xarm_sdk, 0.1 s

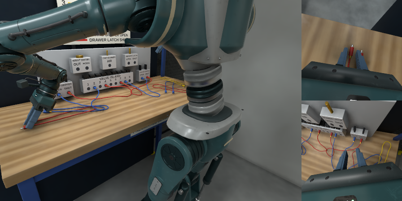R 488 -277 237, 51 24 -82, 44 -90 1, 26. L 417 456 16, -3 58 -81, 100 1 -3, 26. Base. Camera -289 499 345, 68 -63 -38, -67 -74 3
right.set_servo_cartesian([488.4, -276.7, 236.5, 179.6, -34.6, 26.1])
right.set_gripper_position(199)
left.set_servo_cartesian([416.6, 455.7, 16.4, -177.9, -35.4, 89.1])
left.set_gripper_position(198)
base.move(0.0, 0.0, 0.0)

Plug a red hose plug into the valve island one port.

right.set_servo_cartesian([488.2, -276.8, 236.4, 179.6, -34.6, 26.1])
left.set_servo_cartesian([416.6, 455.8, 16.7, -177.9, -35.4, 89.1])
